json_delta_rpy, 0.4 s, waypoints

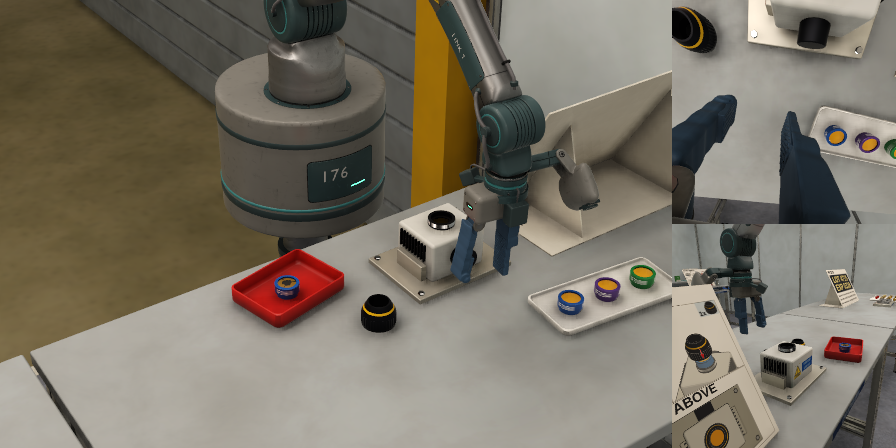R 656 -3 107, -1 -1 -100, 10 99 -1, 57. Base. Camera 1738 -910 1082, -73 42 -54, 50 86 -1

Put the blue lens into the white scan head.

{"arm": {"position": {"x": 50.9, "y": 148.1, "z": -45.6}, "rotation": {"roll": 0.3, "pitch": -0.4, "yaw": 0.2}}, "base": {"forward": -0.1, "left": 0.1, "turn_left": 0.0}}
